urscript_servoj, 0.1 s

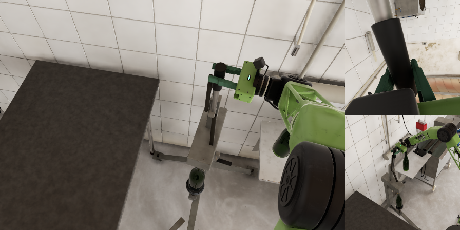R joints 8 40 90 91 89 41, 957 119 680, 17 99 0, -97 16 -16, 34. Torso joints 866. Base. Camera 383 136 1342, 52 9 -85, 17 -99 0
servoj([0.1381, 0.7060, 1.5649, 1.5897, 1.5483, 0.7077])
rq_move(172)
set_torso([0.866])
set_base([0.000, 0.000, 0.0000])

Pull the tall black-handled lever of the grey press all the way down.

servoj([0.1400, 0.6921, 1.6049, 1.5899, 1.5508, 0.6267])
rq_move(254)
set_base([0.000, 0.000, 0.0001])
